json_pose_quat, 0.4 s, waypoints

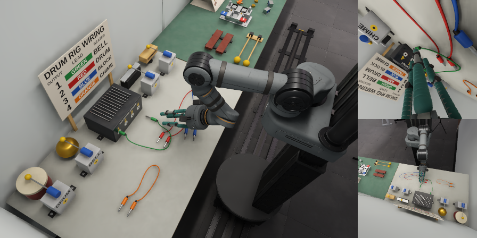R 519 191 59, 83 5 -56, -56 -3 -83, 34. Base. Camera 220 772 980, 22 -53 -82, -89 -46 7
{"arm": {"position": [0.519, 0.191, 0.059], "rotation": [0.343, -0.640, 0.608, -0.323], "gripper": 0.034}, "base": [0.000, 0.000, 0.000]}

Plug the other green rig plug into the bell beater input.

{"arm": {"position": [0.522, 0.191, 0.056], "rotation": [0.342, -0.639, 0.607, -0.324]}}
